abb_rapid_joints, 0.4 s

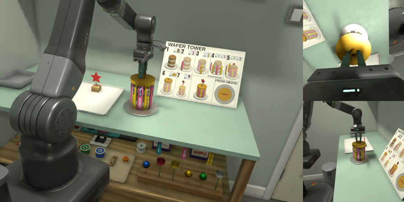R joints -6 40 75 0 65 95, 607 -9 170, 0 0 -100, -100 -1 0, 20. Torso joints 430. Base. Camera -304 -429 561, 82 33 -46, 41 -91 9
MoveAbsJ [-6.0,39.8,75.3,-0.1,64.9,95.4], vmax, fine, tool0;
g_MoveTo 20.0;
Set_torso [429.9];
Set_base [0.0,0.0,0.0];

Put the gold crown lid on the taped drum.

MoveAbsJ [-5.8,40.6,75.6,-0.1,63.8,95.2], vmax, fine, tool0;
g_MoveTo 15.1;
